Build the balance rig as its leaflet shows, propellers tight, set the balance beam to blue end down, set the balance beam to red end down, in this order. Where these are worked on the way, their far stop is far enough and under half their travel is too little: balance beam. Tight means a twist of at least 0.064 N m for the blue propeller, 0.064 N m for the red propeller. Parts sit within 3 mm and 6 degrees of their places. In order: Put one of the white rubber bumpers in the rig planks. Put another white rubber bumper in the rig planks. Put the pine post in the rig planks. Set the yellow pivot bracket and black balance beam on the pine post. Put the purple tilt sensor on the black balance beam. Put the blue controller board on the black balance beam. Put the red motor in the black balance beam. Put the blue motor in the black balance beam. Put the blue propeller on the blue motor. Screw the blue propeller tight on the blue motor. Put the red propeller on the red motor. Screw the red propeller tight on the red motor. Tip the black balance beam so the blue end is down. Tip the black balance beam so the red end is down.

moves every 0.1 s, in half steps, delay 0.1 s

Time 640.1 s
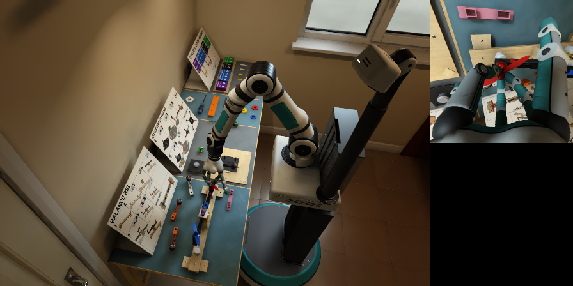C549 R500815457494594467415477452010t500488647i594469643m507510647r491511646l411471645e544663470

R503498501506420529500
R502498504506422529500
R502498504506422529500
R501498502506422529500
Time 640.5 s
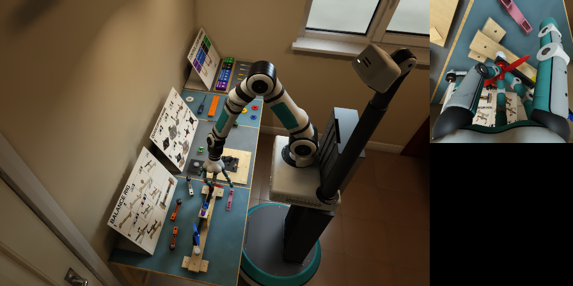C549 R500815457493594467464467413010t500488647i594469643m507510647r491511646l411471645e544663470

R503498501506428526500
R503498501505438522500
R503498501504452516500
R502498504502464513500
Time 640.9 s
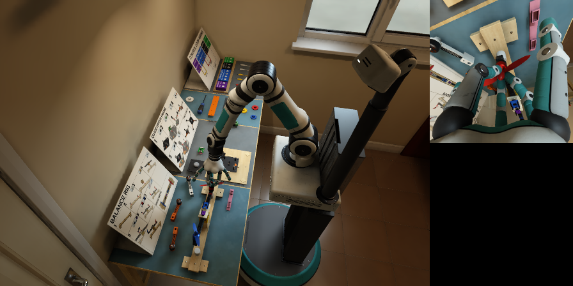C549 R500815457493594467518469407010t500488647i594469643m507510647r491511646l411471645e545663470

R501498502502478508500r506492495
R503500501
Rt500510495m495493496r505494496
R503498501500500500500t500509495m495494496r504494496
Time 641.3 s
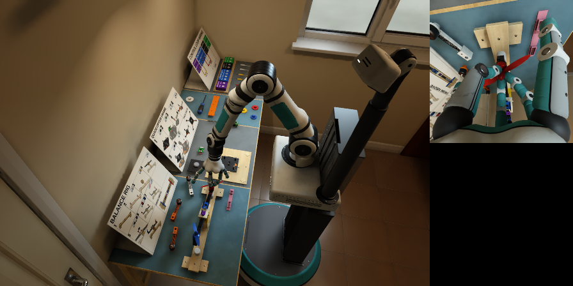C549 R500815457493594467532471410010t500488647i594469643m507510647r492511646l411471645e544663470

hold
hold
Rt500506497m497495497r503495498
Rt500502499m499498499r501498499
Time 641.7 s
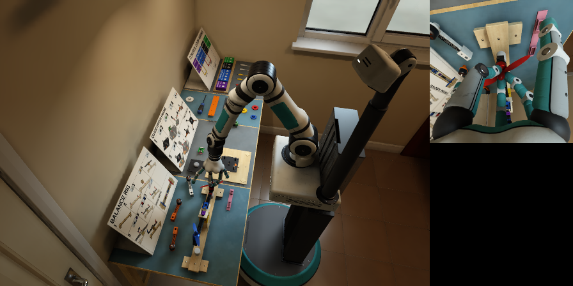C549 R500815457493594467532471410010t500488647i594469643m507510647r491511646l411471645e545663470

Rt500499500m501500500r500501500
Rm500501500
Rt500499500m500501500r500501500
Rm500501500r499501500
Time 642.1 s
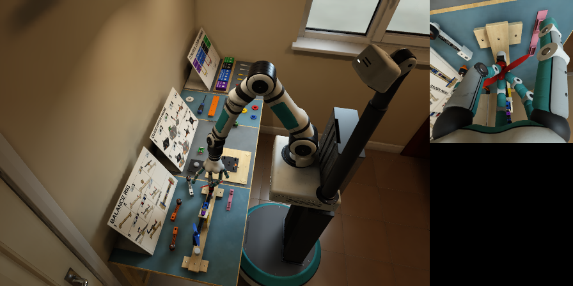C549 R500815457493594467532471410013t500486647i594469643m508512648r491513647l411471645e545663470

Rt500497499m502502499r498502499
Rt500494499i506498496m504506499r496505499l492498496
Rt500491499i511497493m506508499r494508500l487496492
Rt500491500i514496490m506508500r494508501l487496492
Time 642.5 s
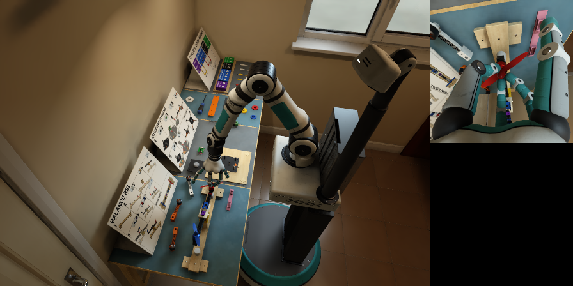C549 R500815457493594467532471410021t500482647i596469642m510515647r489515646l408470643e545663470

Ri512496490r496505501l487496491
Ri508497493r499502500l491497494
Ri507498494l493498495
Rl494498496
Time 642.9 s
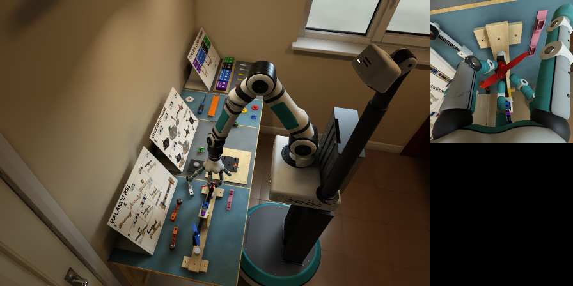C549 R500815457493594467532471410036t500474647i608465634m515521647r484521647l393465634e545663470

Rl495498496
hold
R501498502
R502494504
R502492504
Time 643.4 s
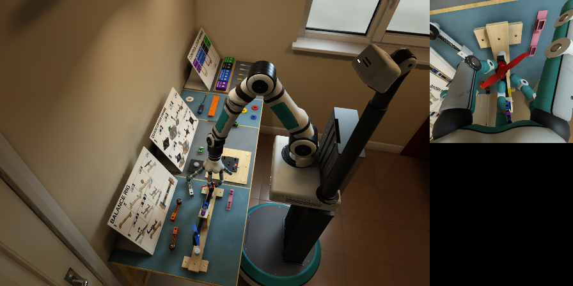C549 R500815457493594467532471410036t500474647i613464629m515521647r485521646l387463629e545663470

R504492503
R505492504
R503490505
R503490505
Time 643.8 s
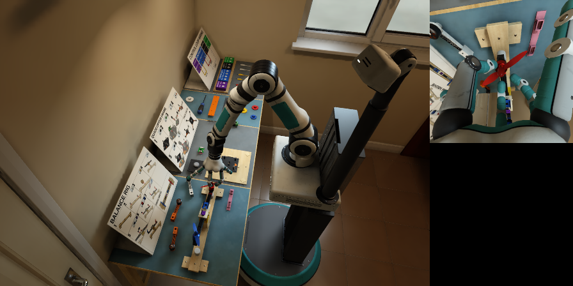C549 R500813458493594467532471410036t500474647i613464629m515521647r485521646l387463629e546662470

hold
R504496503
hold
hold
R501498502
